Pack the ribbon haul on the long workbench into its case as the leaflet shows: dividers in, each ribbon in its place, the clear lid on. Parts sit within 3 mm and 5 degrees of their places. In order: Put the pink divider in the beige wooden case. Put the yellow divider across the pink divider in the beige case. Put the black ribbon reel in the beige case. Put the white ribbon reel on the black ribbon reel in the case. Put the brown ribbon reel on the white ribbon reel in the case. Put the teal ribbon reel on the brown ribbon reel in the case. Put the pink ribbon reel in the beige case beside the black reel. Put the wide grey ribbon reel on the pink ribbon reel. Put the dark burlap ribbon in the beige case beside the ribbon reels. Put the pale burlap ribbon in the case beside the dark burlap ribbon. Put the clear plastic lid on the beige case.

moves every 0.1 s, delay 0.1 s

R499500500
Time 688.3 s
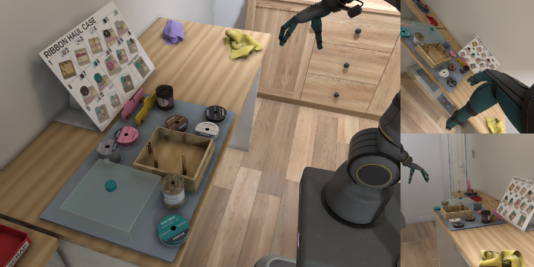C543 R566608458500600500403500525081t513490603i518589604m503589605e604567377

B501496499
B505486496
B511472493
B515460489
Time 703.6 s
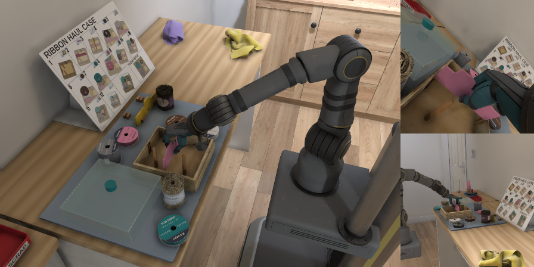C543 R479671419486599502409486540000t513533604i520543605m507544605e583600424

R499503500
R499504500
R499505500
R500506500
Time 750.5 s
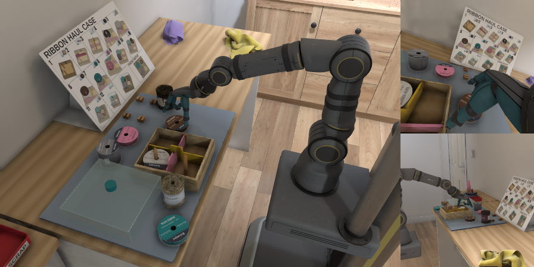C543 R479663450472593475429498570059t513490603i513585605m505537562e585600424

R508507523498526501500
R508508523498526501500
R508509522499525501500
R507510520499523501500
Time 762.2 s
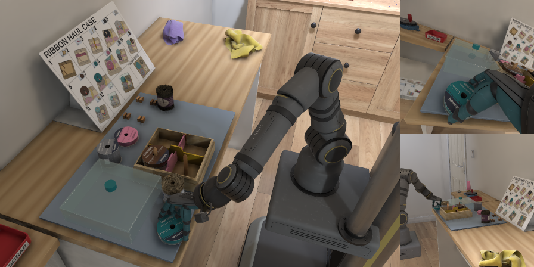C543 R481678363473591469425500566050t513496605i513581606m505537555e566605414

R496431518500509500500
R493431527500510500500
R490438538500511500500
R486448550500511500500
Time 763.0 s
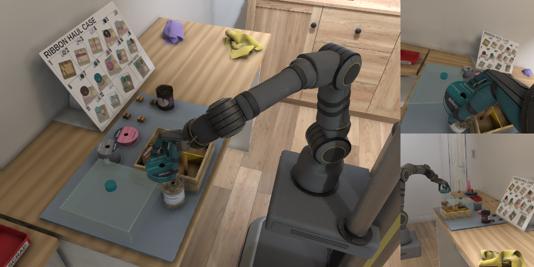C543 R476644385467591475440500580050t513496605i513581606m505537553e576601418

R481520569500510500500
R483527563500510500500
R487530549500508500500
R491528535
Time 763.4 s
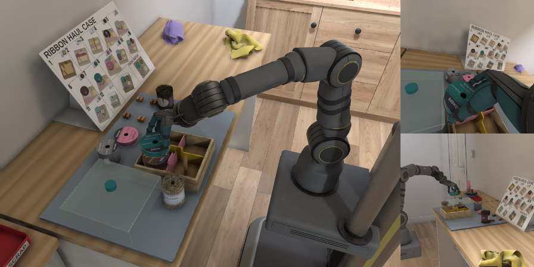C543 R470648406464591479449500586050t513496605i513581606m505537553e576601420

R495520520501503500500
hold
hold
hold
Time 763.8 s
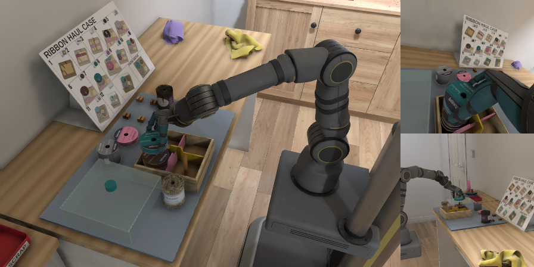C543 R468655415464591481453500588050t513496605i513581606m505537553e574601421

R500501501
hold
R500501501
R500506501
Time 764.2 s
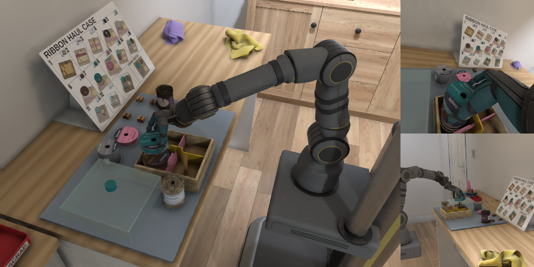C543 R467656415463591482454499589050t513496605i513581606m505537553e574601421

R500512501500500499500
R501517500
R500519500
R500519500
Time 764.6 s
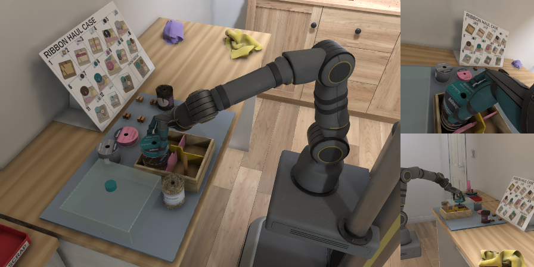C543 R468660415464592482454500589050t513496605i513581606m505537553e573602421

R500518501t501512502i500488502m500501499
R500513501t500504501i500496501m500501500
R500508501t500499500i501500500m500499500
Ri500501500m500499501
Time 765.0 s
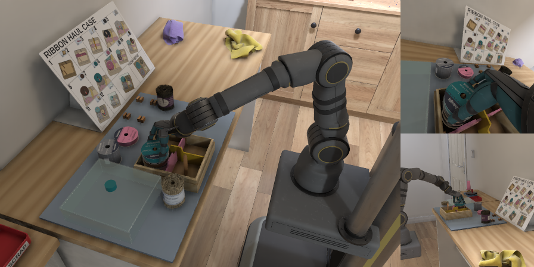C543 R467665415464592482454500589053t513495605i513582606m505538553e572602422

Rt500499500i500501500
Rt500501500
Rt500501500
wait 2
R498488503
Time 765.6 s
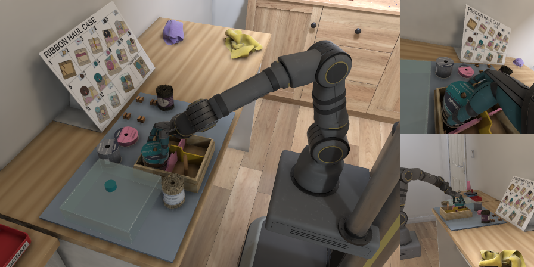C543 R468666415464592482454500589054t513494604i513583606m505537554e571602422

R495478507501500499500
R484473520502501497500t500499500i500502500
R473476534503501495500t500497500i500504499m500500503
R464485545503501493500t500497499i500505498m500500505
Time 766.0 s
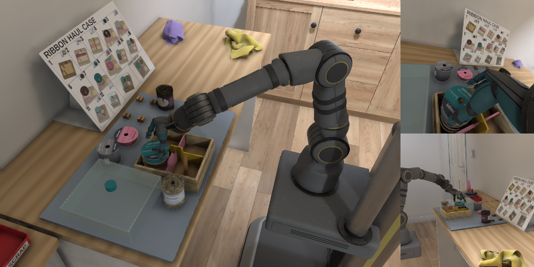C543 R466661417465592483454499589054t513493604i513583606m505537554e571602422

R459494551503501493500t500497499m500500505e458517517
R458503553503501493500m500500505e454523519
R458511553504502493500m500500504e452528519
R461520549504502493500i500504499
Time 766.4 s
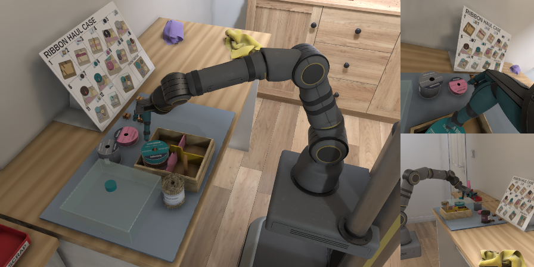C543 R455658431472595486455500589058t513490603i513585605m505536559e559607426

R466527543504501494500
R476530532503501495500
R485528521
R492519511
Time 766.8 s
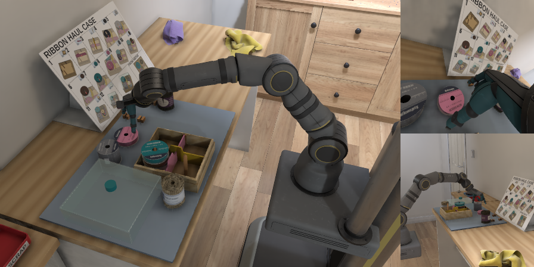C543 R444665445480597490456500590060t513490603i513588604m505536562e546616431

hold
R499504502500500500500
hold
hold
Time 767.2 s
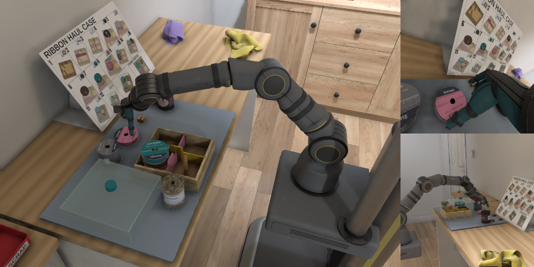C543 R442670448481598491456500590060t513490603i513588604m505536562e543619432

hold
hold
hold
R500499500
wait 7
R499507500
R497516499
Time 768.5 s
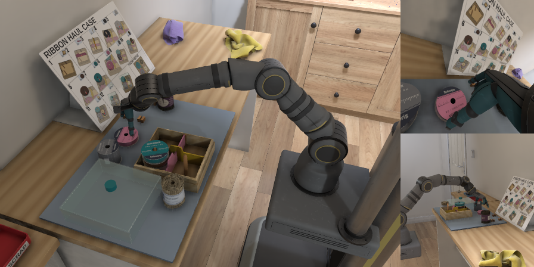C543 R442670448481598491456500590060t513490603i513588604m505536562e543619432

R496523498
R495526498
R496523498
R497519498t500507501i499497501
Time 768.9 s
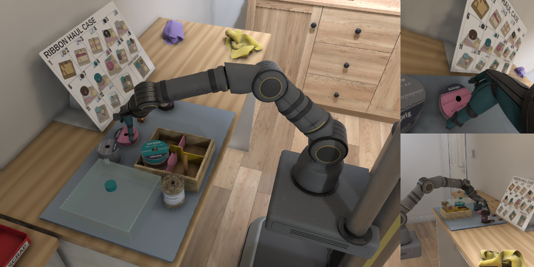C543 R440676447481598491456500590060t513490603i513588604m505536562e541621432

R498513499t500509501i499492501
R499507500t500508501i500489501
Rt500506500i500495500
Rt500506501i500498501
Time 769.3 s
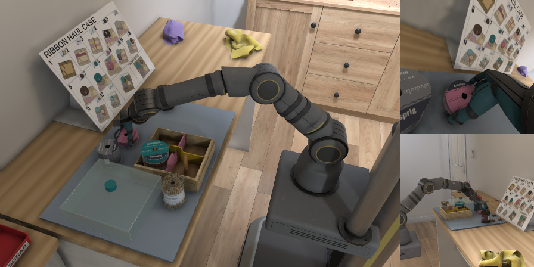C543 R440681447481598491456500590050t513496604i513581605m505536562e540622431

Rt500512501i500491502m500500498
Rt500518502i500483503m500500497
Ri501482502
Rt501519500i501481501m500500497
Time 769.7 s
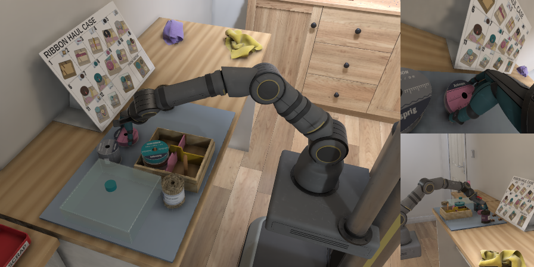C543 R440681447481598491456500590049t513498605i512582606m505536560e540622431

Ri501482501
Rm500500497
R500499500
R502488499
R505474497t500519501m500500498
R514459490
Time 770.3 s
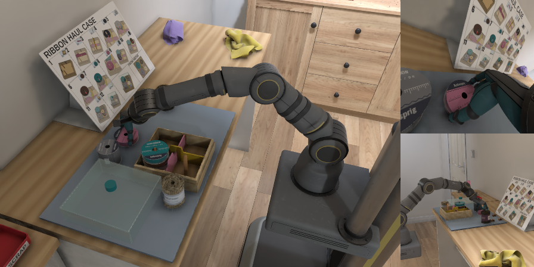C543 R440680447481598491456500590048t513498604i513581606m505536556e540622431

R523451483
R533450474500499500500m500501498
R541454468
R547460464
